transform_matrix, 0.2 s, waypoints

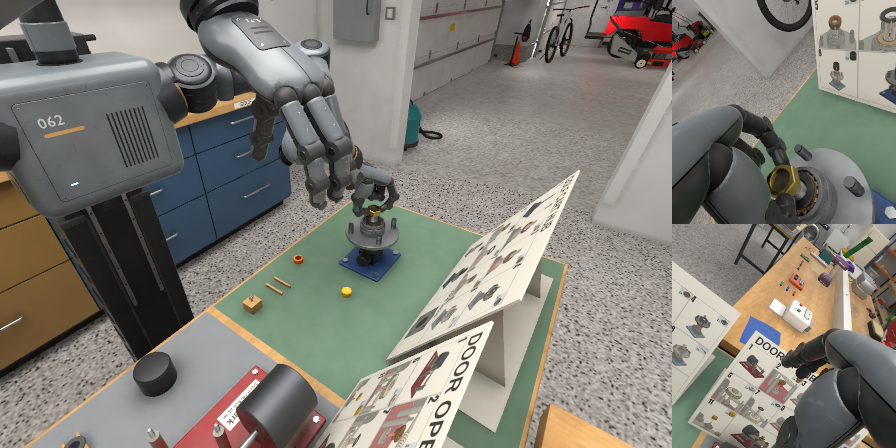R 610 22 405, 0 0 -100, 100 0 0, 96, tips 17 -13 122, 29 106 123, 6 107 125, -18 107 121. L 505 347 139, 0 2 -100, -31 -95 -2, 12, tips 16 -26 107, 26 -65 109, 6 -45 64, -13 -42 57. Camera 843 -201 554, -52 64 -57, 78 63 0
right matrix: 0.000 1.000 0.000 0.610 1.000 0.000 0.000 0.022 0.000 0.000 -1.000 0.405; gripper: 0.096; thumb: 0.017 -0.013 0.122; index: 0.029 0.106 0.123; middle: 0.006 0.107 0.125; ring: -0.018 0.107 0.121
left matrix: 0.950 -0.312 0.005 0.505 -0.312 -0.950 0.021 0.347 -0.002 -0.021 -1.000 0.139; gripper: 0.012; thumb: 0.016 -0.026 0.107; index: 0.026 -0.065 0.109; middle: 0.006 -0.045 0.064; ring: -0.013 -0.042 0.057

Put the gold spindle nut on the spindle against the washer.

right matrix: 0.000 1.000 -0.001 0.611 1.000 0.000 0.000 0.021 0.000 -0.001 -1.000 0.404
left matrix: 0.950 -0.312 0.006 0.506 -0.312 -0.950 0.020 0.347 -0.001 -0.021 -1.000 0.133; gripper: 0.000; thumb: 0.017 -0.029 0.106; index: 0.025 -0.058 0.107
